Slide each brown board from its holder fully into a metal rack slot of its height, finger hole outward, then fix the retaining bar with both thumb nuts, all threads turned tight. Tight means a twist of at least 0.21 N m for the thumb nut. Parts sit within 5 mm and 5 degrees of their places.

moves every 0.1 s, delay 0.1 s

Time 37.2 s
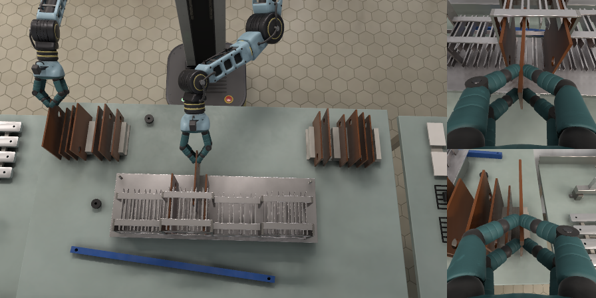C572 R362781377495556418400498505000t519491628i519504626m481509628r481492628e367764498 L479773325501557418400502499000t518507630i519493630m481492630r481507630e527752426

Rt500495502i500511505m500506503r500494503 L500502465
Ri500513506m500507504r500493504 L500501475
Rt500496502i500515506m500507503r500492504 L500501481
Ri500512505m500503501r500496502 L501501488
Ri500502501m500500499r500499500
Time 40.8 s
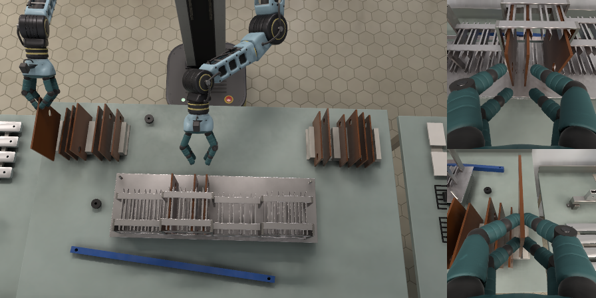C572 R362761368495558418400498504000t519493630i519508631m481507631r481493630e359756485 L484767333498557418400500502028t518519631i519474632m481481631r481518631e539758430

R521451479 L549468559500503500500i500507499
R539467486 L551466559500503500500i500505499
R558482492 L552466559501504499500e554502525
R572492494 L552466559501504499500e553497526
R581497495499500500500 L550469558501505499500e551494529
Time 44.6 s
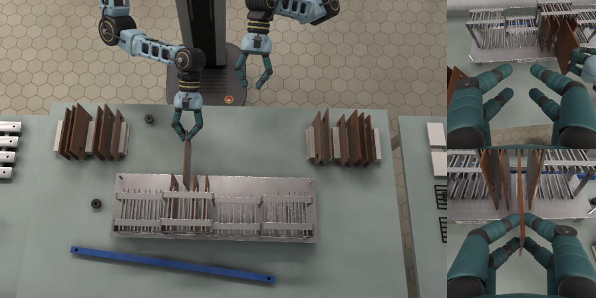C572 R471773345492557418400496506000t519494630i519508631m481507631r481493630e416762433 L519744375490558419401500512021t518519631i519481631m481481631r481518631e577759451

R497502468500500500500e510485488
R497502462e515481486
R497501454e520476484
R497501449e526470482
R498500449t500522487i500462470r500535473e530465483
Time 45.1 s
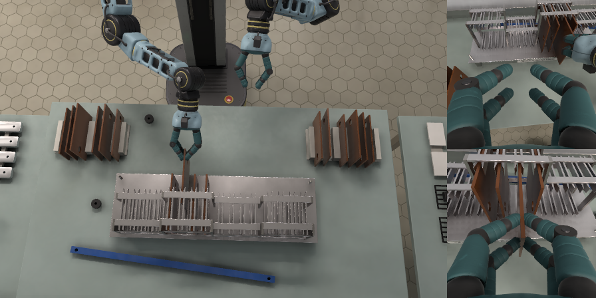C572 R471773328492557418400495507000t519494630i519508631m481507631r481493630e422754427 L519744375490558419401500512021t518519631i519481631m481481631r481518631e577759451

R498500458
R497499469
R497499478
R497500484
hold
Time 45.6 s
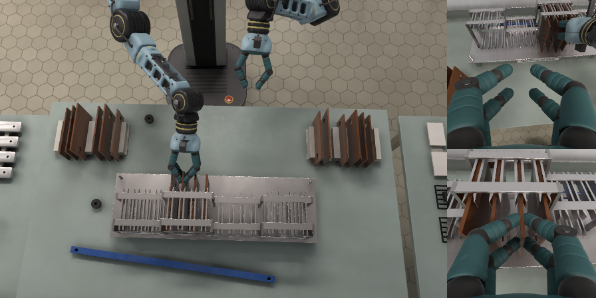C572 R470773314492557418400496507000t519494630i519508631m481507631r481493630e432743423 L519744375490558419401500512021t518519631i519481631m481481631r481518631e577759451

R499500496
hold
hold
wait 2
R498501498501500500500t500512495i500478488m500480489r500520489
Rt501500500i500501500m500499500r500499500
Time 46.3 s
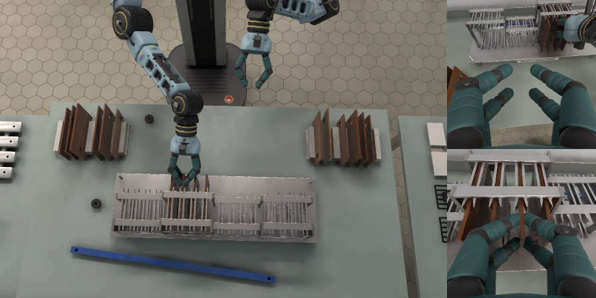C572 R470773313492557418400496506000t519494630i519508631m481507631r481493630e433741423 L519744375490558419401500513021t518519631i519481631m481481631r481518631e577759451

Rt500498500i500502500m500502500r500498500
Rt500496500i500504500m500504500r500496500
Rt500490500i500509499m500509499r500491500
Rt500488501i500509499m500510499r500490500
Rt500486502i500509500m500507500r500493501
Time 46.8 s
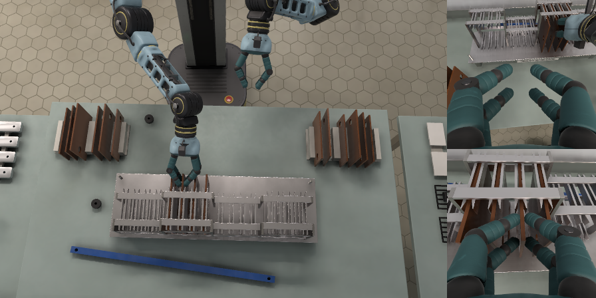C572 R470773313493557418400496506006t519490629i519512630m481513630r481487630e433741422 L519744375490558419401500513021t518519631i519481631m481481631r481518631e577759451

Rt500485502i500509501m500508501r500494501
Rt499486503i500510502m500509503r500494502
Rt499486502i500511502m500510502r500493501
R500502505t499486503m500511503r500493502
R501500513500499500500t499486503i500511503m500512503r500492502
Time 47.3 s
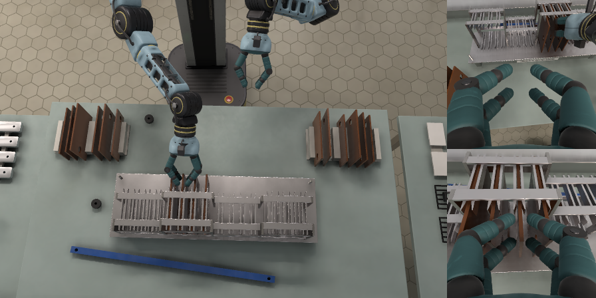C572 R470772313493557418400497507015t519484629i519515629m481514629r481484630e433741422 L519744375490558419401500513021t518519631i519481631m481481631r481518631e577759451

R500498528500498499500t499487503i500510503m500512503
R500496547500497498500t500498500i500501500m500500501r500503499e459541513
R488493557500497498500t500507498i500490497m500486496r500514496
R468490554500498498500t500516495i500479492m500475491r500523491
R445487545t500520492i500472487m500471485r500528486
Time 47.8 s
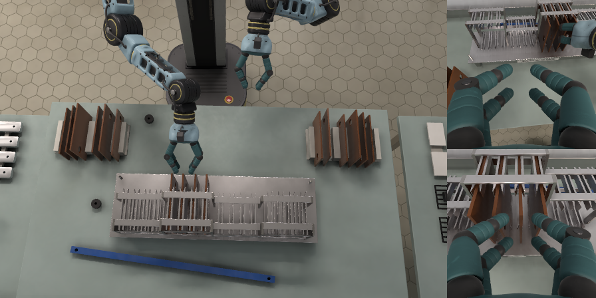C572 R469770327497557418400499504018t519482630i519516630m481515630r481486630e416756427 L519744375490558419401500513021t518519631i519481631m481481631r481518631e577759451

R427485536t500497502i500507503m500508502r500492503e433518523
R418485533i500515506r500487505e430511527
R414485535t500491504e428505533
R416484538e431500538
R419482540501502501500e434494541
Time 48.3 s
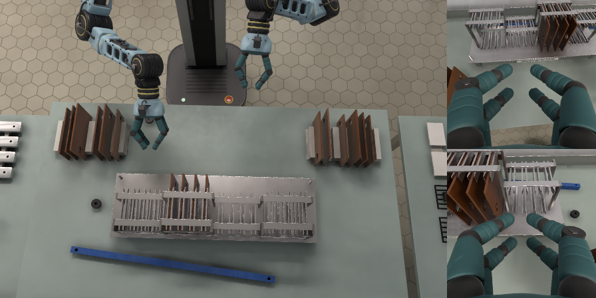C572 R439765341498557418400501503018t519482631i519517631m481517630r481483631e388761440 L519744375490558419401500513021t518519631i519481631m481481631r481518631e577759451

R421482542e437488545
R423484546501503501500e438482552
R423485549500503501500e438473560
R423485551500503501500
R426484550500503501500
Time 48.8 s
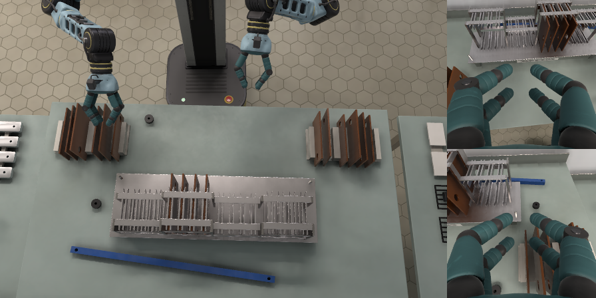C572 R406758358495557418400501506020t519482631i519518631m481518631r481482631e362753462 L519744375490558419401500513021t518519631i519481631m481481631r481518631e577759451

R436483546501502501500e461454568
R444483543501501501500e485485562
R442483544501501501500e506518559
R431483548501503501500e519534559
R422483552e524532554
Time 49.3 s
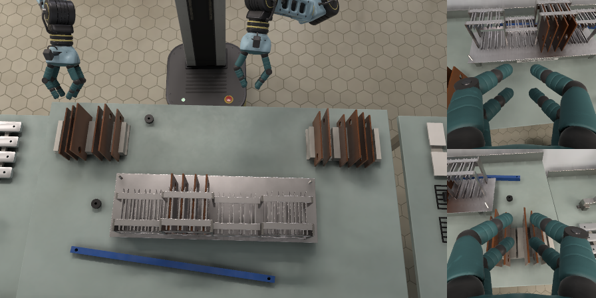C572 R380752376494557418400502508020t519482631i519518631m481518631r481482631e355750489 L519744375490558419401500513021t518519631i519481631m481481631r481518631e577759451

R418483553501504502500e523525545
R421485551501504502500e520518534
R429487547e516513524
R444490537500503501500e510507516
R461492526e505503509
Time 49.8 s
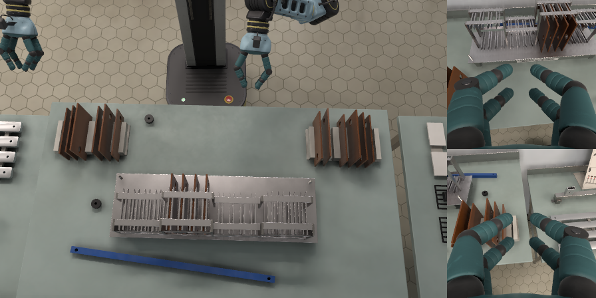C572 R348746395491557419401501512020t519482631i519518631m481518631r481482631e363758503 L519744375490558419401500513021t518519631i519481631m481481631r481518631e577759451

R478495516
hold
R497498504
hold
hold
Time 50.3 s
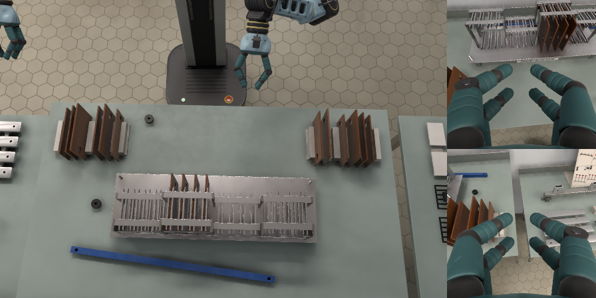C572 R340744400489557419401500513020t519482631i519518631m481518631r481482631e364758504 L519744375490558419401500513021t518519631i519481631m481481631r481518631e577759451

hold
hold
hold
R502499501 L502500501
R503499501
L502500501
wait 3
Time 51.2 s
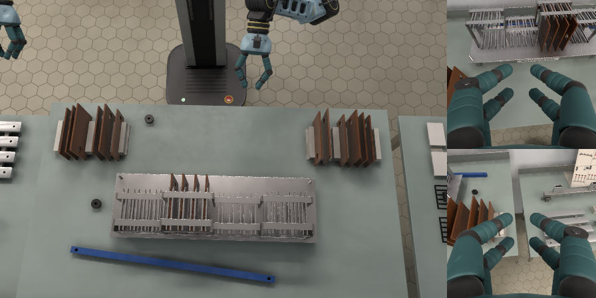C572 R341744400489557419401500514020t519482631i519518631m481518631r481482631e364758504 L519744375490558419401500513021t518519631i519481631m481481631r481518631e577759451

B501503501
B503512503
B505524507
B508537511
B510548514
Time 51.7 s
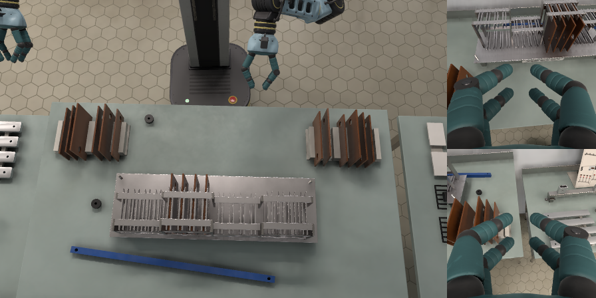C572 R351745396491557418401501511020t519482631i519518631m481518631r481482631e373758500 L530744374492558419401501511021t518519631i519481631m481481631r481518631e588759452

B511556516
B512559517
B512558517
B511554516
B510547514
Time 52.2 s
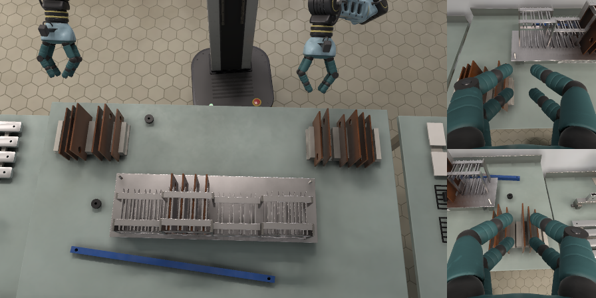C572 R391744382496557418400500505020t519482631i519518631m481518631r481482631e405758488 L571744372496558418400500504021t518519631i519481631m481481631r481518631e621759452

B508537511
B505524507
B502510503
hold
hold
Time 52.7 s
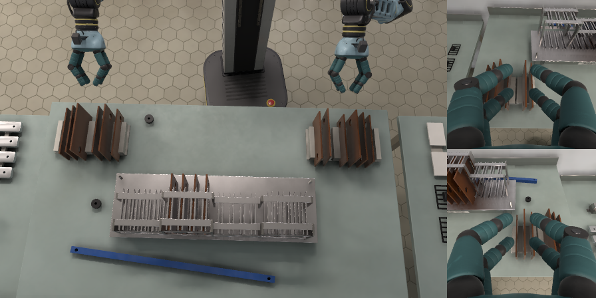C572 R405744378497557418400500503020t519482631i519518631m481518631r481482631e417758484 L585744372498558418400500502021t518519631i519481631m481481631r481518631e634759453

hold
hold
hold
hold
hold
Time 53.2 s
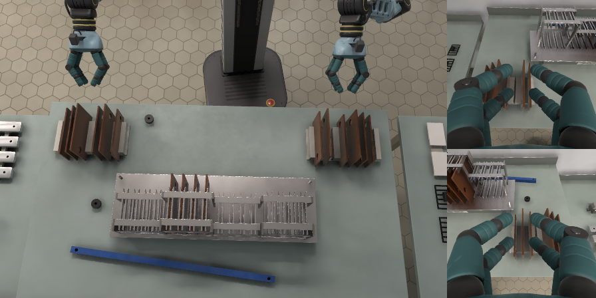C572 R405744378498557418400500503020t519482631i519518631m481518631r481482631e416758484 L584744372498558418400500502021t518519631i519481631m481481631r481518631e634759454

hold
R500501501 L500501501
R501507501e500508500 L501508501e500508500
R502516501e500517500 L502517501e500517500
R501524501e500525500 L501525501e500525500
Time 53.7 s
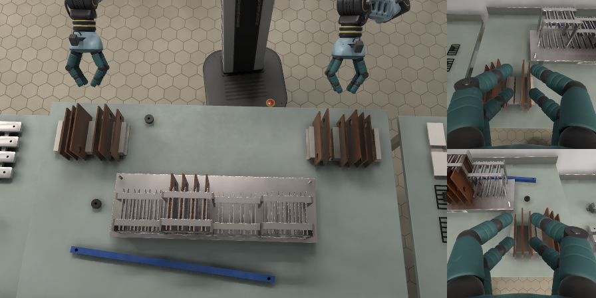C572 R404746378498557418400500503020t519482631i519518631m481518631r481482631e416760484 L584747372498558418400500502021t518519631i519481631m481481631r481518631e634761454

R501526501e500527500 L501526501e500527499
R500523501e499524499 L500523501e500525499
Re499516499 Le500516499
hold
L501502502
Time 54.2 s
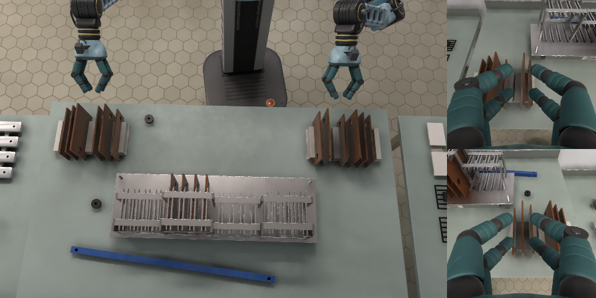C572 R404754378498557418400500503020t519482631i519518631m481518631r481482631e416769484 L584755372498558418400500502021t518519631i519481631m481481631r481518631e634769453

hold
hold
R501500501
hold
L501503501t500495500i500505500m500505500r500496500
L501511501500500499500
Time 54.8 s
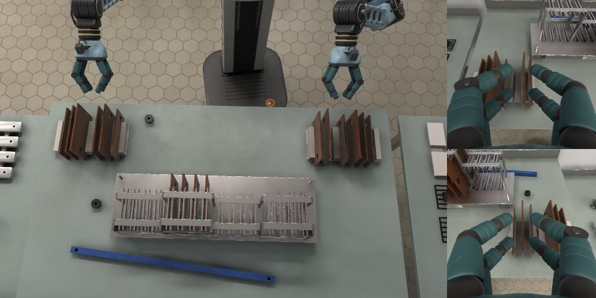C572 R404755378498557418400500503020t519482631i519518631m481518631r481482631e416769484 L584755372498558418400500502019t518518631i519482631m481482631r481518631e634770454

L500525500500500498500
L498542499500500497500t500496499i500507498m500507498r500493498
L498555499499500496500t501500500i500501500m500501500r500499500
L498561499499500495500t500501500e502513528
L498558499e501510524
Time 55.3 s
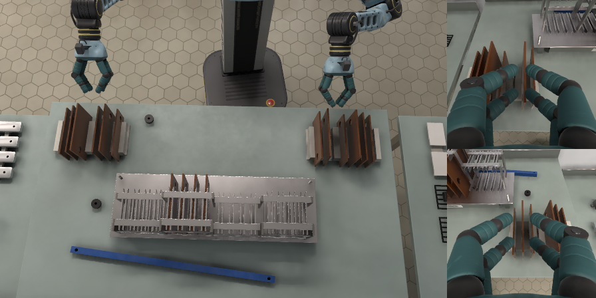C572 R404755378498557418400500503020t519482631i519518631m481518631r481482631e416769484 L583772371501558418400504502010t519513631i519488631m481488630r481513630e634774462

L498549499500500497500r500501501
L499538499
L500528499
L501520500
hold
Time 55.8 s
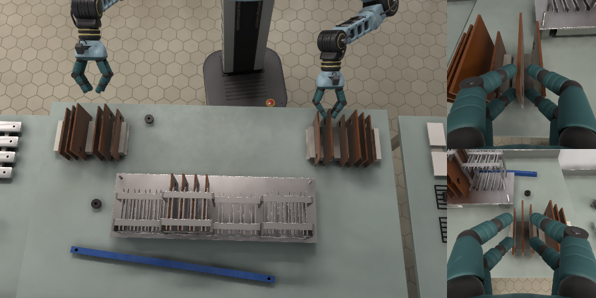C572 R404755378498557418400500503020t519482631i519518631m481518631r481482631e416769484 L583787370503558418400507502011t518514631i519487631m481487631r481513631e634777468

hold
hold
hold
Rt500504500i500495500m500496500r500504500 L500500501t500496500i500505500m500504500r500496500
hold
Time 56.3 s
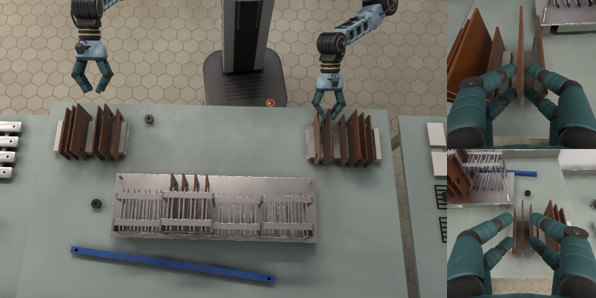C572 R404755378498557418400500503019t519482631i519518631m481518631r481482631e416769484 L583789370503558418400507502010t518514631i519487631m481487631r481512631e633777468

Rt500502500i500498500m500498500r500502500 Lt500496500i500505500m500504500r500496500
Rt500505498i500493497m500493498r500508497 Lt500495500i500505500m500504500r500496500
Rt500501500i500499500m500498500r500501500 Li500500499m500504500r500501500
Rt500504499i500494498m500495498r500506498 Lt500501500m500502500r500501500
Rt500499501i500502501m500501501r500498501 Lt500492496i500515493m500513494r500486494
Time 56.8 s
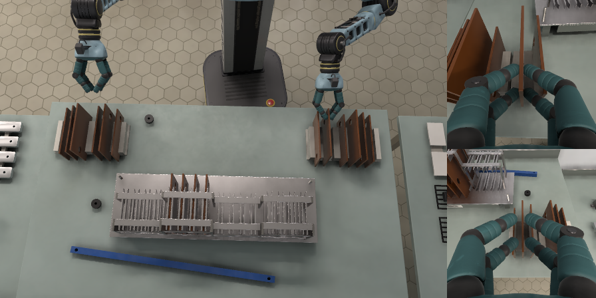C572 R404755378498557418400500503008t519487631i519512630m481512630r481488630e416769484 L583789370503558418400507502003t518509631i519490631m481491631r481511631e633777468

Lt500482490i500530483m500526484r500471484
R500500501 Lt500475484i500538473m500535473r500462473
R500508501 L502496501500500502500r500464473
R499518501 L504491500500500505500i500535474
R498536500 L504480498
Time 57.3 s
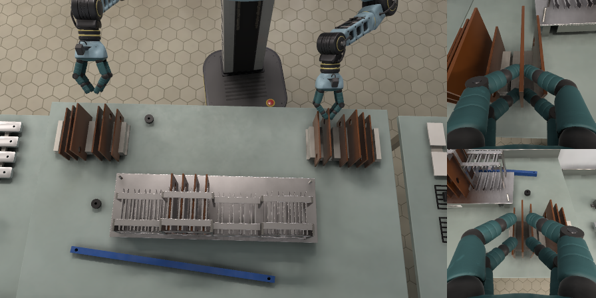C572 R404757378498557418400500503011t519486631i519513631m481513631r481487631e417770484 L583788370502558418400505502000t518507630i519493630m481493630r481508630e634777468

R497550499 L502468495r500465474e502493486
R498551499 L500455487499500502500e497492472
R500543501 L498445479e491490459
R501527502 L496442471e485489451
L492445468e480486448
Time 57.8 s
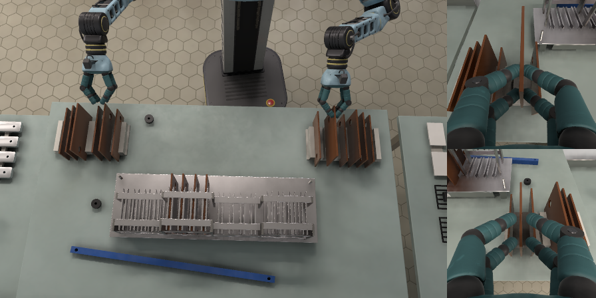C572 R403775377498557418400500503011t519486631i519514631m481513631r481487631e424776489 L583771363500558418400502502000t518507630i519493630m481493630r481508630e632774457

L479457473499500500500e473488451
L464471481e468492457
L453491489e465499467
L448508494e465505477
L452527497e470511490
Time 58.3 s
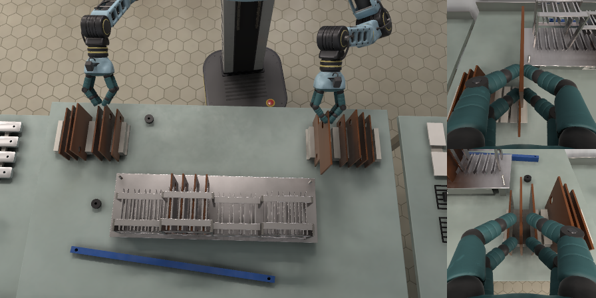C572 R403776377498557418400500503011t519486631i519514631m481513631r481487631e424776490 L569761355500558418400502501000t518507630i519493630m481493630r481508630e620771440

R501499501 L461540499e477515501
L473540500e485514506
L483533501
L491520501
hold
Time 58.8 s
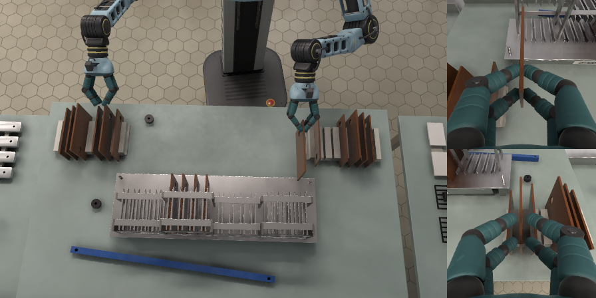C572 R403776377498557418400500503011t519486631i519514631m481513631r481487631e424776490 L558775354500558418400502501000t518507630i519493630m481493630r481508630e613776441

hold
hold
hold
R501506499500501501500 L502502494
R502514498501502502500 L502505485500500500500
R502523497 L502507476501500500500
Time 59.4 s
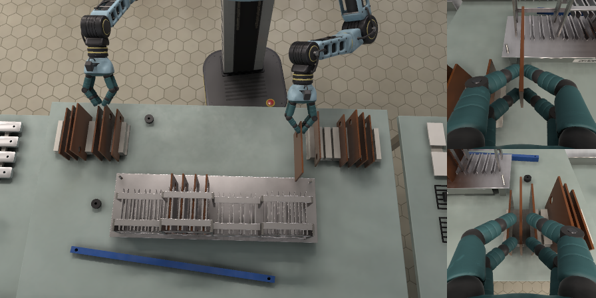C572 R403777377497557418400500504011t519486631i519514631m481513631r481487631e425776490 L558776353500558418400502501000t518507630i519493630m481493630r481508630e612776441

R503527497e506504504 L501506470
R502527497500501501500e506504504 L501504468
R502524498 L501502468
R501516499 L501501469
L501500468e489488484
